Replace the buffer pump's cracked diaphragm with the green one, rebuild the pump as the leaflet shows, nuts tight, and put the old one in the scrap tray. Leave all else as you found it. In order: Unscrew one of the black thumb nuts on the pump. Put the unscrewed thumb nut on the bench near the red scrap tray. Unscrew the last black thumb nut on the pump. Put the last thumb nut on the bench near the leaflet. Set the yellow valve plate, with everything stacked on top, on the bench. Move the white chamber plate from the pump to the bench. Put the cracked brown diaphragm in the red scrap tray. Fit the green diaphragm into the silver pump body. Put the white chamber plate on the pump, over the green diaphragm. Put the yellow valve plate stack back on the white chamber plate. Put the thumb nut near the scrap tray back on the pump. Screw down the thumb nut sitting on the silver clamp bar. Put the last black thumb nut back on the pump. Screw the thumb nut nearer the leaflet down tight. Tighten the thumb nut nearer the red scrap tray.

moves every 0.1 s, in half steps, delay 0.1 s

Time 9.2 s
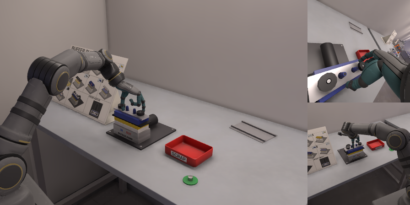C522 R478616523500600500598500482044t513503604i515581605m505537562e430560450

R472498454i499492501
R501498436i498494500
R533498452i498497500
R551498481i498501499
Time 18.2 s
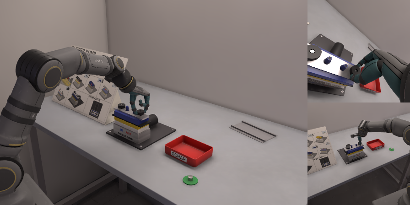C522 R488616518500600500588500548013t512521604i513556605m505537556e432552434

R500470497500482500500
R502458493m500501498
R506458478500496500500
R511468456500494500500
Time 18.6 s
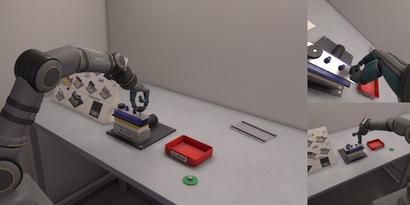C522 R488611517500600500583500556013t512521604i513556605m505537554e431551431

R520500424500490500500
R525532405500486500500
R525566402500482500500
R522588414500480500500
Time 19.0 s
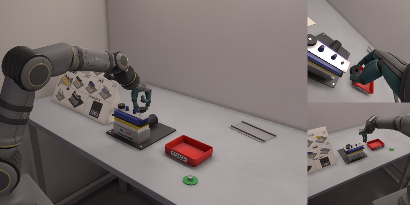C522 R491612504501600500579499561014t512521604i513556605m505538553e426547423

R517606434498478501500e528508471
R513614452498480501500
R508610468500484503500
R505596484501488502500
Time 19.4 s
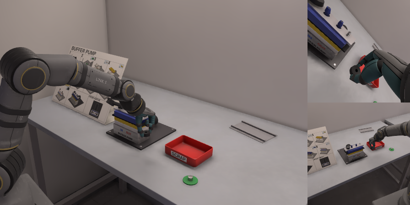C522 R494631492501600500570500571014t512521604i513556605m505538553e432549419

R502574493500492500500
R500552497t502515496i503485496
R499528498t501505499i501495499
Rt500499500i500501500
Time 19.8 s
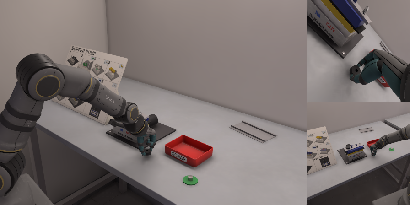C522 R494644491500600500567500574014t512521604i513556605m505538553e437552421

Ri499501500
Rt500498500i499502500
Rt500498500i500502500
Rt500495500i500505500m500500501
